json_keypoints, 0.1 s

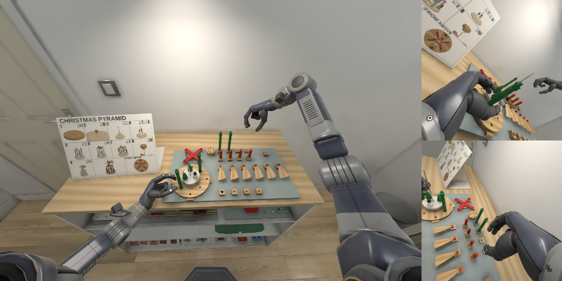R 634 -186 231, -16 14 -98, 67 74 0, 32, tips 14 24 124, 24 70 125, 7 70 125, -10 40 66, -21 39 59. L 433 159 88, 34 -94 0, -94 -34 0, 36, tips 14 -21 125, 24 -72 125, 7 -72 126, -10 -40 66, -21 -39 60. Base. Camera 117 1 613, 74 1 -67, 1 -100 0
{"right": {"points": [653.2, -203.0, 348.8, 616.9, -205.5, 231.6, 651.6, -167.3, 231.4], "thumb": [14.4, 23.7, 124.2], "index": [23.8, 70.2, 125.4], "middle": [6.7, 70.4, 125.2], "ring": [-9.7, 40.1, 65.7], "little": [-21.2, 38.8, 59.3]}, "left": {"points": [392.5, 272.3, 88.0, 407.3, 150.0, 88.2, 459.6, 169.0, 88.3], "thumb": [14.4, -21.5, 124.7], "index": [23.7, -72.1, 125.4], "middle": [6.8, -72.1, 125.6], "ring": [-9.7, -40.3, 65.7], "little": [-21.0, -38.6, 59.7]}, "base": [0.0, 0.0, 0.000]}

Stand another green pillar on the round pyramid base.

{"right": {"points": [653.2, -202.7, 348.9, 616.8, -205.3, 231.7, 651.5, -167.1, 231.4], "thumb": [14.6, 24.2, 124.2], "index": [23.8, 69.7, 125.3], "middle": [6.6, 70.4, 125.1], "ring": [-9.8, 39.9, 65.1], "little": [-21.0, 38.9, 59.1]}, "left": {"points": [389.5, 285.6, 94.3, 404.2, 163.3, 94.6, 456.5, 182.2, 94.8], "thumb": [14.6, -21.7, 124.7], "index": [23.6, -72.3, 125.4], "ring": [-9.9, -39.8, 65.4], "little": [-20.8, -38.6, 59.7]}}
